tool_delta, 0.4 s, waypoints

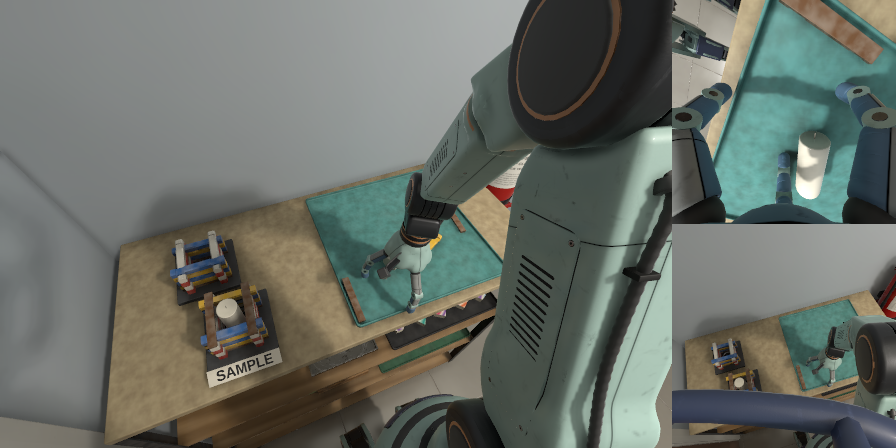R 138 611 333, -9 99 -9, -30 6 95, 125, tips 0 -71 146, 62 35 147, -61 35 147. Base. Head -22 51. Camera 1533, 0 77 63, 100 0 0

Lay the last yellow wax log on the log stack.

R467519492500500500501t500500500i500500500m500500500 B500500500 E500500
